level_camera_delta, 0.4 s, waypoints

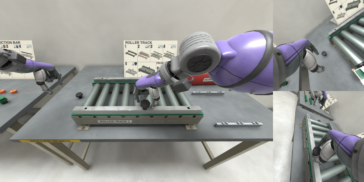R 32 256 246, 0 100 0, -84 0 54, 28, tips 15 16 124, 16 76 125, 6 44 74, -10 41 66. L -358 237 325, 0 100 0, 1 0 -100, 33, tips 15 -13 124, 15 -80 126, 6 -43 74, -10 -40 66. Base. Head 0 39. Camera 1204, 0 63 78, 100 0 0

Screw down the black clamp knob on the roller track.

R500500500500500500493t500502500i499490500m500500500r500500500 L500500500500500500501t500501500i500500500m500499499r500500500 B500500500
